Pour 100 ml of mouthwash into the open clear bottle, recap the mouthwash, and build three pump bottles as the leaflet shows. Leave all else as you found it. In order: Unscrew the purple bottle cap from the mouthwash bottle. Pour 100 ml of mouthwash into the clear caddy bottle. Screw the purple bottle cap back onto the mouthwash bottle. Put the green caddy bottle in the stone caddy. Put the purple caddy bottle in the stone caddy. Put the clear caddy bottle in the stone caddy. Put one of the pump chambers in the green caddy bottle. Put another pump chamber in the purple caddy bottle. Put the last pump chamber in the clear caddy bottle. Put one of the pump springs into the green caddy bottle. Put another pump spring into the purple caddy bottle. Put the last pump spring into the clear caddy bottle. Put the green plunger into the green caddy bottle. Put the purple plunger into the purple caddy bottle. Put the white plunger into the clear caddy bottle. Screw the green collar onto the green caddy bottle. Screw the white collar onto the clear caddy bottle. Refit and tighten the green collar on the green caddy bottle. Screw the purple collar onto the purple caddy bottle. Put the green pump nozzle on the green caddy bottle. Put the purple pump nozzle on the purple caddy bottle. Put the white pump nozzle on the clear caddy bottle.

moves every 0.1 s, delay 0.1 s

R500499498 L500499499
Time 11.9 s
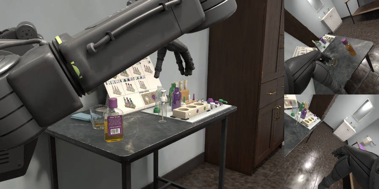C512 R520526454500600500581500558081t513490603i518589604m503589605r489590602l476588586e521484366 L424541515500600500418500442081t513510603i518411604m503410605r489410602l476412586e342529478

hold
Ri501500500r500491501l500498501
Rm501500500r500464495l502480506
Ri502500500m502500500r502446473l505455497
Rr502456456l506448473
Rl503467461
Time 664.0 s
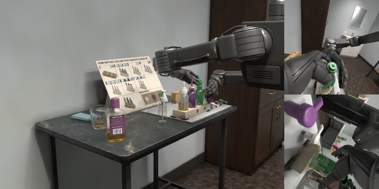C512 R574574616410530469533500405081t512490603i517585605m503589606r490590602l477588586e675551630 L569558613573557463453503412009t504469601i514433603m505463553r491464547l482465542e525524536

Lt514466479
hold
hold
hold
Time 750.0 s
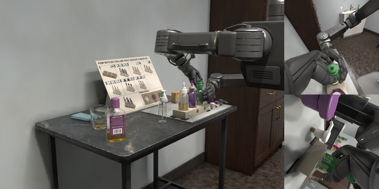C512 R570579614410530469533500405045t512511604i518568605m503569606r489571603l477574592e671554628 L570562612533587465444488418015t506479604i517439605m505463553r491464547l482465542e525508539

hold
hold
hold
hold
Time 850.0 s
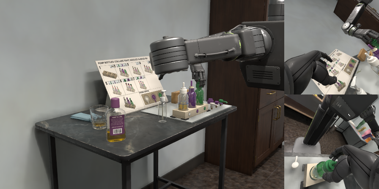C512 R571561615501600500516500401044t513511604i520568605m505567605r492534556l482532550e635500644 L520542570492577564509564424025t506479604i517421605m505463553r491464547l483465542e519513451

hold
hold
hold
hold
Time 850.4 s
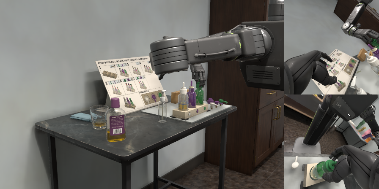C512 R571561615501600500516500401044t513511604i520568605m505567605r492534556l482532550e635500644 L520542570492577564509564424025t506479604i517421605m505463553r491464547l483465542e519513451

hold
hold
hold
hold
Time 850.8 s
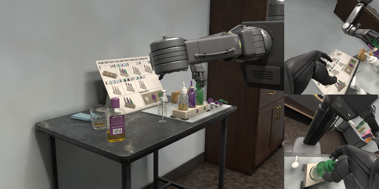C512 R571561615501600500516500401044t513511604i520568605m505567605r492534556l482532550e635500644 L520542570492577564509564424025t506479604i517421605m505463553r491464547l483465542e519513451

hold
hold
hold
R501499499500501501500
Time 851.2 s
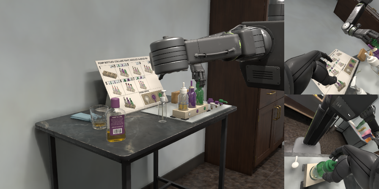C512 R571561615501600500516500401044t513511604i520568605m505567605r492534556l482532550e635500644 L520542570492577564509564424025t506479604i517421605m505463553r491464547l483465542e519513451

R501499499500509501500
R501499499500520501500e516498503
R501499500500536500500
R501499500500549500500e536491504
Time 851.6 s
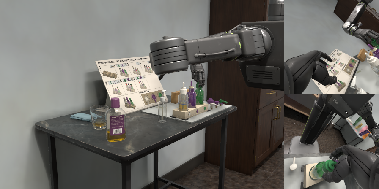C512 R571561615500600500498500400044t513511604i520568605m505567605r492534556l482532550e640499645 L520542570492577564509564424025t506479604i517421605m505463553r491464547l483465542e519513451

R501499500500558501500
R501498500500562501500
R501498500500563501500
R501498499499563502500e532485497
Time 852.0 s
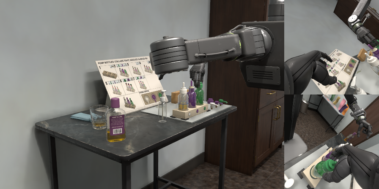C512 R571561616501600502437502422044t513511604i520568605m505567605r492534556l482532550e653495645 L520542570492577564509564424025t506479604i517421605m505463553r491464547l483465542e519514451

R500498498499561502500e524490497
R500498497499557503500e520506500
R499497498499543503500
R499497499499526503500
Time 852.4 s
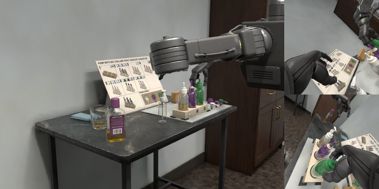C512 R571561615502600501403502474044t513511604i520568605m505567605r492534556l482532550e660495645 L520542570492577564509564424025t506479604i517421605m505463553r491464547l483465542e519513451

hold
hold
hold
hold
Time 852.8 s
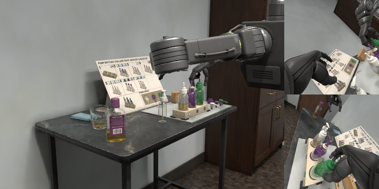C512 R571561615500600500401500484044t513511604i520568605m505567605r492534556l482532550e661495645 L520542570492577564509564424025t506479604i517421605m505463553r491464547l483465542e519513451

hold
hold
hold
hold
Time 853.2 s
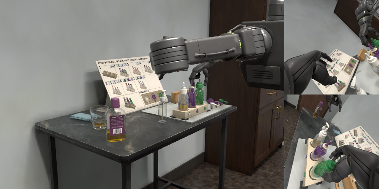C512 R571561615500600500401500484044t513511604i520568605m505567605r492534556l482532550e661495645 L520542570492577564509564424025t506479604i517421605m505463553r491464547l483465542e519513451

hold
hold
hold
hold
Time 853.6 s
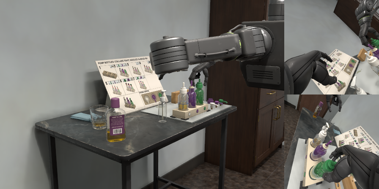C512 R571561615500600500401500484044t513511604i520568605m505567605r492534556l482532550e661495645 L520542570492577564509564424025t506479604i517421605m505463553r491464547l483465542e519513451

hold
hold
hold
hold
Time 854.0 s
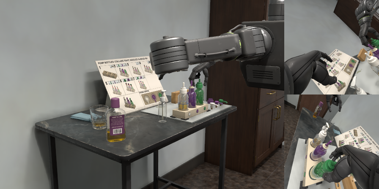C512 R571561615500600500401500484044t513511604i520568605m505567605r492534556l482532550e661495645 L520542570492577564509564424025t506479604i517421605m505463553r491464547l483465542e519513451

hold
hold
hold
hold
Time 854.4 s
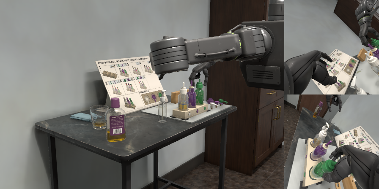C512 R571561615500600500401500484044t513511604i520568605m505567605r492534556l482532550e661495645 L520542570492577564509564424025t506479604i517421605m505463553r491464547l483465542e519513451

hold
hold
hold
hold
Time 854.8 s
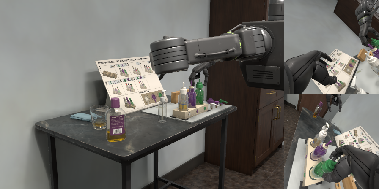C512 R571561615500600500401500484044t513511604i520568605m505567605r492534556l482532550e661495645 L520542570492577564509564424025t506479604i517421605m505463553r491464547l483465542e519513451

hold
hold
hold
hold
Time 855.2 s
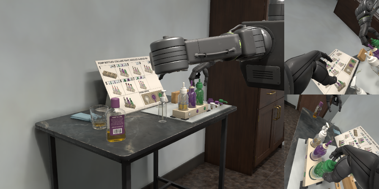C512 R571561615500600500401500484044t513511604i520568605m505567605r492534556l482532550e661495645 L520542570492577564509564424025t506479604i517421605m505463553r491464547l483465542e519513451

hold
hold
hold
hold
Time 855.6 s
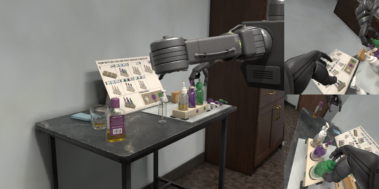C512 R571561615500600500401500484044t513511604i520568605m505567605r492534556l482532550e661495645 L520542570492577564509564424025t506479604i517421605m505463553r491464547l483465542e519513451

hold
hold
hold
hold
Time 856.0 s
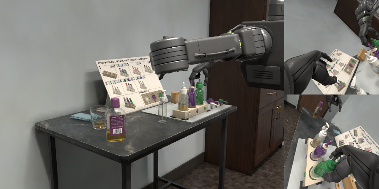C512 R571561615500600500401500484044t513511604i520568605m505567605r492534556l482532550e661495645 L520542570492577564509564424025t506479604i517421605m505463553r491464547l483465542e519513451

hold
hold
hold
hold
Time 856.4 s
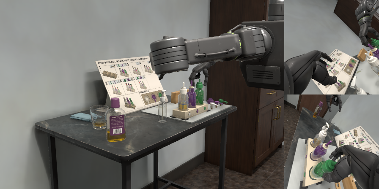C512 R571561615500600500401500484044t513511604i520568605m505567605r492534556l482532550e661495645 L520542570492577564509564424025t506479604i517421605m505463553r491464547l483465542e519513451

hold
hold
hold
hold
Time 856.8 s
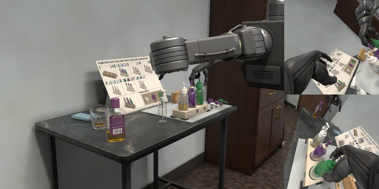C512 R571561615500600500401500484044t513511604i520568605m505567605r492534556l482532550e661495645 L520542570492577564509564424025t506479604i517421605m505463553r491464547l483465542e519513451

hold
hold
R501496500t500502500i500499501m500499500
R501492499t501516498i500493500m500493499r500500499
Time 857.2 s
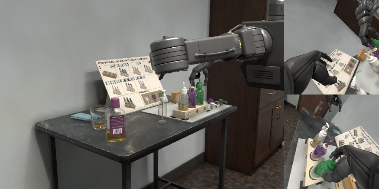C512 R571561615500600500401500484044t513511604i520568605m505567605r492534556l482532550e661495645 L520542570492577564509564424025t506479604i517421605m505463553r491464547l483465542e519513451

R501491499t500503500i500498500m500498500r500500499
R501492499t500510499i500495499m500495499
Rt499495501i500500501m500501501r500500501
Ri500500501r500500501
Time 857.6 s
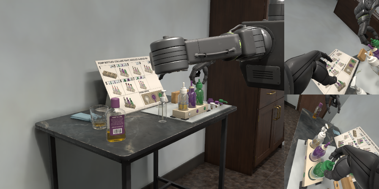C512 R571558615500600500401500484030t513520604i520563605m505562605r492534555l482532550e661495645 L520542570492577564509564424025t506479604i517421605m505463553r491464547l483465542e519513451

hold
R501499500
hold
hold
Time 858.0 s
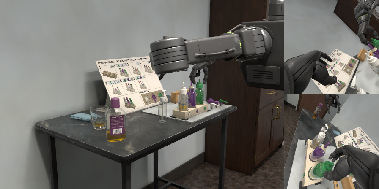C512 R571558615500600500401500484036t512515605i520564606m505564606r492534556l482532550e661494645 L520542570492577564509564424025t506479604i517421605m505463553r491464547l483465542e519513451

hold
hold
Rt500502500i500497500m500498500
Rt500508500i500493500m500492500
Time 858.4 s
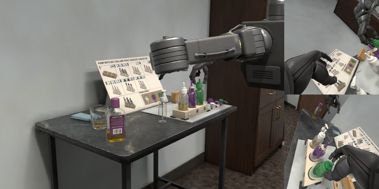C512 R571558615500600500401500484036t512515605i520563606m505563606r492534556l482532550e661494645 L520542570492577564509564424025t506479604i517421605m505463553r491464547l483465542e519513451

Rt500511500m500492500
Rt500505500i500493500
R501501499t500500499i500497499m500499499
R501504500t501507498i499495498m500496498r500500499
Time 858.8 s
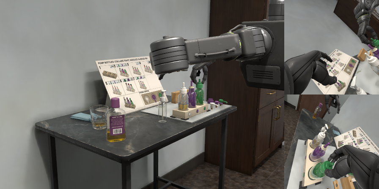C512 R571558615500600500401500484023t512521605i520557606m505557606r492534556l482532550e661494645 L520542570492577564509564424025t506479604i517421605m505463553r491464547l483465542e519513451

R501506500t501509498i499495498m500495498r500500498l501501499
R501508500
R502509500t501509498i500495499m500495499r500500498
R502511500500502499500t501510498m500494499l500500499
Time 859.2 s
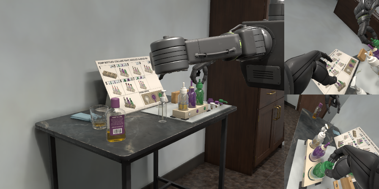C512 R571558615499600500401499484021t512522604i520555605m505557605r492534554l482533549e661495645 L520542570492577564509564424025t506479604i517421605m505463553r491464547l483465542e519513451

R502511500500508499500t502511497i500494499m500493498
R502511500500516499500t502512497i499494499l500500499
R502511500500527499500t502514497i499493499m500492498r500501499
R502511500500538500500
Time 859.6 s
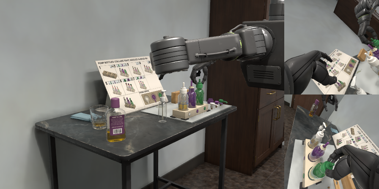C512 R571558615500600501400500498020t509523604i520554605m505557605r492534553l482533548e660495645 L520542570492577564509564424025t506479604i517421605m505463553r491464547l483465542e519513451

R502511501499545500500t505516496m500491497
R502510502499548500500e471507502
R502510502499549500500t508512498i499496499m499492498r500500499l500500499e462502500
R503510502500549500500t509506500i499499500m499494499e454491497
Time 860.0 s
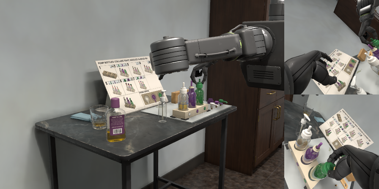C512 R570558615500600500411500546018t504524603i521552604m506558605r492535552l482533547e653497646 L520542570492577564509564424025t506479604i517421605m505463553r491464547l483465542e519514451

R503511501500550500500e446479492
R503511501500550499500r500500501l500500501e438461483
R504511501500550499500e434450472
R504510502500550499500e436447464
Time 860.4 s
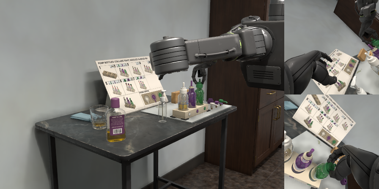C512 R570559615499600500446500584016t498526601i521550604m506559605r492534552l482533547e636486641 L520542570492577564509564424025t506479604i517421605m505463553r491464547l483465542e519513451

R505510502500550499500t515506501m499492498e441455460
R506510502500548499500e448466461
R506510502500536499500t516508500i499502501m499490497e463481472
R506509502500522499500t516509500i499502501m498489497
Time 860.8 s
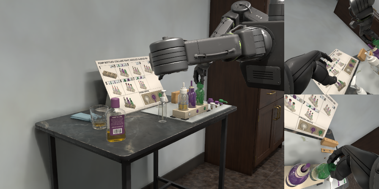C512 R570559615499600500493500600015t495527601i520547603m507560606r492534553l482533548e621472630 L520542570492577564509564424025t506479604i517421605m505463553r491464547l483465542e519514451

Rt517510500r500500499l501500499
Rt518510500i499501501m499488496
Rt519512500m499487496
Rt519513499i499500501
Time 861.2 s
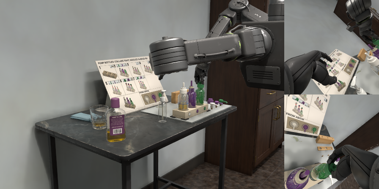C512 R570559615499600501501499600014t494527600i520546602m506560606r492534552l482533547e619471628 L520542570492577564509564424025t506479604i517421605m505463553r491464547l483465542e519514451

hold
Rt519515498i498500500m498486495
Rt519516497i498499500m499485495r500500499
Rt519517497l500500499
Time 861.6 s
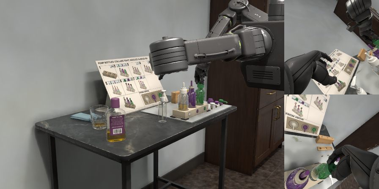C512 R570559615499600501501499600013t494527600i520546602m506560606r492534552l482533547e619471628 L520542570492577564509564424025t506479604i517421605m505463553r491464547l483465542e519514451

Rt519518496i498498500m499484495
Rt519519495i498497499m498484494
Rt519520495m498483494r500501499
Rt519521494l500501499
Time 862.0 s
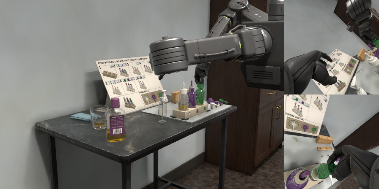C512 R570559615499600501501499600013t494527600i520546602m506560606r492534551l482533546e619471628 L520542570492577564509564424025t506479604i517421605m505463553r491464547l483465542e519514451

Rt520522494i498496499m498482493r500501499
Rt520523493r500500499
Rt520524492i498495498m498481492r500500499l500500499
Rt520525491i498494498r500500498
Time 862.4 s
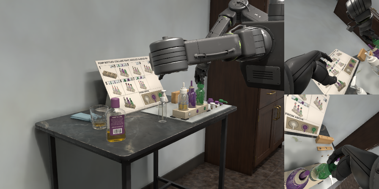C512 R570559615499600501501499600013t494527600i520546602m505560606r492535550l482534545e619471628 L520542570492577564509564424025t506479604i517421605m505463553r491464547l483465542e519514451

Rt520526491m499480492l500500499
Rt520527491r499501498l500501499
Rt520526491l500501499
Rt520525492i498495498m498481493
